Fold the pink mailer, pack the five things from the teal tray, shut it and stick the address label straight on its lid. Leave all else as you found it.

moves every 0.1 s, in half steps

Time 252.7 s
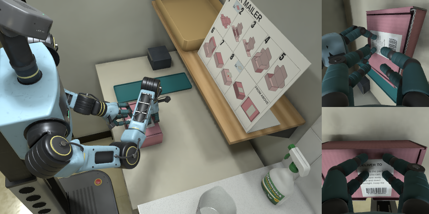C551 R499752436501600502534501406024t519480631i519520631m481521631r481480631e477708362 L476738425573564525440577478016t518516631i519484631m481484631r481517631e382728458

L505502503
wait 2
Rt499499500
Rm500500501 L503500499
hold
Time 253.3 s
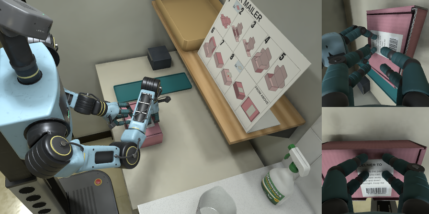C551 R499752435501600501533501406024t519479631i519519631m481520631r481480631e477708362 L477738426573564525440577478016t518516631i519484631m481484631r481517631e382728459

L501502507500494500500t500507500i500493500m500493500r500506500e502500505
L497510545498476499500
R503516495t500501500i500507502 L491518584498454499500
R503508495 L487522613498440499500
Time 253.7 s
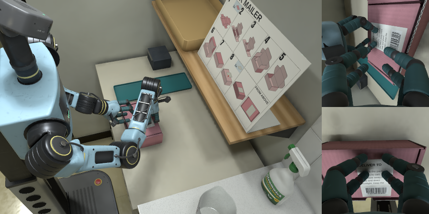C551 R499752435501600501533500406024t518479631i519519631m481520631r481480631e477708362 L476740432570563533444577471028t518523631i519478631m481478631r481522631e381728459

R503498495 L488520625500438500500
R501486494499498502500t500501501 L501512629e489490528
R496474494i500507502 L515504628500484500500e489482561
R474468490i500501500m500500499 L523496630500502500500e487470584
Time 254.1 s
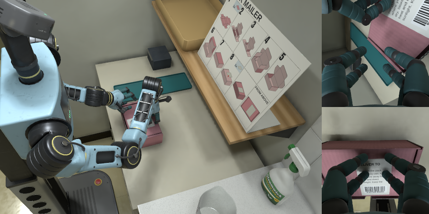C551 R499750435500600500534500406029t519480632i519525633m481521632r481480631e477708362 L476743454559564549453577457030t518523631i519477631m481477631r481523631e378726463

R450472485t500500499i500496499 L525490631500512500500t500505500i500495500m500495500r500505500e485462593
R431484478t500500499 L526486632500518500500e483450598
R424496473 L529482631499524502500e480440603
R432506475i500498499 L530480629499530502500e481424606
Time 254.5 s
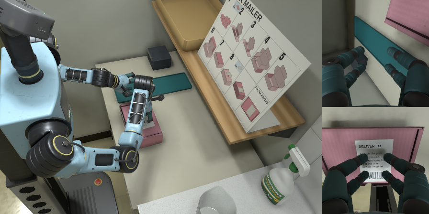C551 R490747432501600501534501406025t519480631i519522632m481520631r481480631e475711359 L481741477563565543449576461039t518528631i519473631m481473631r481527631e375719480

R446514479 L530478625498532504500
R467522486 L523478606499528502500
R482526491 L518480579499522502500
R494524495 L510488544500514500500
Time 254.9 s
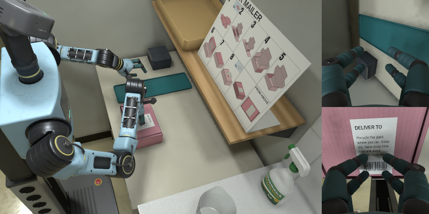C551 R483750430500600500534500406024t519480631i519520631m481520631r481480631e472715356 L485738495568566531441575469040t518528631i519472631m481472631r481528631e372706494

R497522496
R499516497
R499512497 L498498499
hold
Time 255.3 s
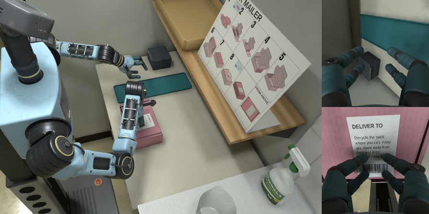C551 R482752430501600500534500406024t519480631i519520631m481520631r481480631e471715356 L486737498569566529440575471040t518528631i519472631m481472631r481528631e372703496

hold
R499508497i500499500
hold
Rt500499501i500499501
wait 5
L497498496
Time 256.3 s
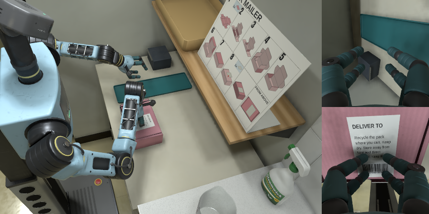C551 R482752430501600501534500406024t519480631i519520631m481520631r481480631e471715356 L486737498569566529440575471040t518528631i519472631m481472631r481528631e372703496

Rt500499501i500499500
hold
hold
hold
R499508497502500496500i500498500
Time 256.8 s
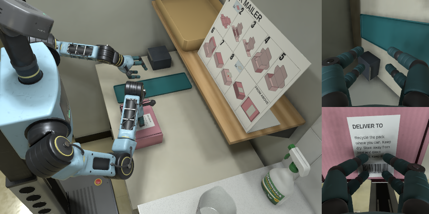C551 R482752430501600501534500406024t519480631i519521631m481520631r481480631e471715356 L485737498569566529440575471040t518528631i519472631m481472631r481528631e372703496

R497508496502500490500
R497508496504500486500
R497508496505500485500
R497508496505500485500i500501500
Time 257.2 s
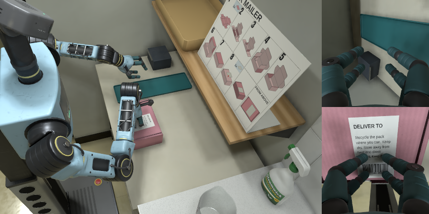C551 R482752430509600504534500406023t519480632i519519631m481520630r481480630e471716354 L485737498569566529440575471040t518528631i519472631m481472631r481528631e372703496

R497508496505500485500i500501500r500500501
Rt500500499m500500501
hold
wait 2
R501494498
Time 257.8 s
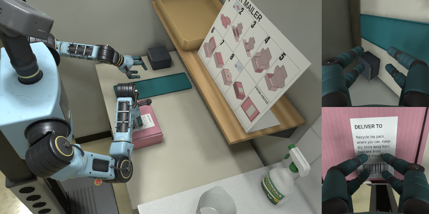C551 R482752430514599505534500406024t519480631i519520631m481520631r481480631e470717353 L485737498569566529440575471040t518528631i519472631m481472631r481528631e372703496

R502478496t500494500i500507500m500507501r500493501
R504458491t500482500i500519500m500521501r500478501e513490500
R508444479502500496500t500478500i500522500m500523500r500476500e519488493
R523434447503500495500m500517500r500482500e526490468
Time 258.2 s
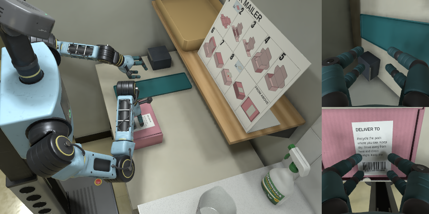C551 R483747429515599506534500406052t519465631i519533632m481534632r481465632e472716352 L486737498569566529440575471040t518528631i519472631m481472631r481528631e372703496

R538428414502500492500r500492499e533490438
R553438383502500492500e538488405
R559454366502500492500e530486384 L499498497
R558470357502500492500e516486368
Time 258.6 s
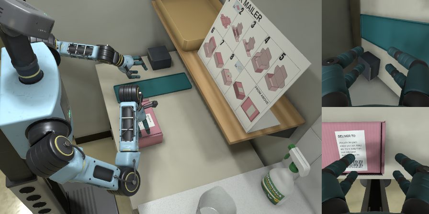C551 R491736412519598508534501406069t519457631i519542631m481542632r481457631e478714338 L485737498569566529440575471040t518528631i519472631m481472631r481528631e372703496

R556480354500500491500i500501500e500482359
R556484354500500491500e490474356
R552488361e482466364
R538492401
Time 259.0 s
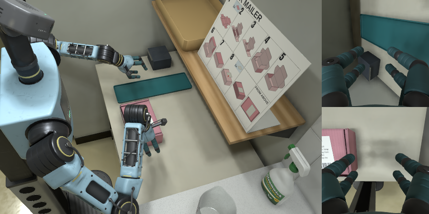C551 R501733388524597509534501406070t519457631i519543631m481543632r481457631e477711314 L485737498569566529440575471040t518528631i519472631m481472631r481528631e372703496

hold
R507498481
hold
hold
